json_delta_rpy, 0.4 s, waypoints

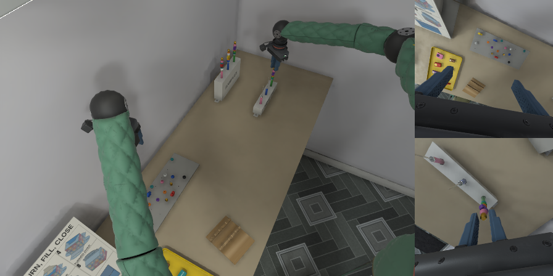R 585 -1005 173, 0 0 -100, 72 -69 0, 20. L 888 -150 421, 0 0 -100, 0 -100 0, 110. Base. Camera 501 206 1123, 22 -56 -80, -94 -33 -2

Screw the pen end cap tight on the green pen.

{"right": {"position": {"x": -0.2, "y": 0.5, "z": -0.3}, "rotation": {"roll": -0.3, "pitch": 0.0, "yaw": 50.5}}, "left": {"position": {"x": 0.0, "y": 0.0, "z": 0.1}, "rotation": {"roll": -0.1, "pitch": 0.0, "yaw": 0.0}}}
